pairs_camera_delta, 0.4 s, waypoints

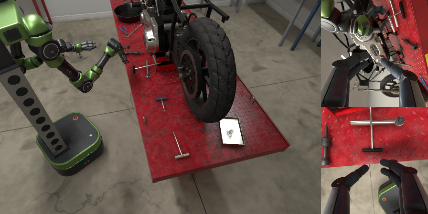R -277 -380 1715, 29 49 82, 24 79 -56, 26, tips 0 -22 145, 12 21 146, -12 21 147. L -516 -472 1650, 97 -17 18, -16 11 98, 26, tips 0 22 145, 12 -21 146, -12 -21 146. Base. Camera 1906, 2 -65 -76

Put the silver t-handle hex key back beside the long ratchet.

R: position x=-22 y=-29 z=-94 rotation rx=+10.9 ry=+7.0 rz=-13.6 grip=+1 thumb thumb_x=+0 thumb_y=+1 thumb_z=+0 index index_x=+0 index_y=+0 index_z=+0 middle middle_x=+0 middle_y=+0 middle_z=+0 | L: position x=+0 y=+0 z=+0 grip=+1 thumb thumb_x=+0 thumb_y=+0 thumb_z=+0 index index_x=+0 index_y=+0 index_z=+0 middle middle_x=+0 middle_y=+0 middle_z=+0 | base forward=+0 left=+0 turn_left=+0.0
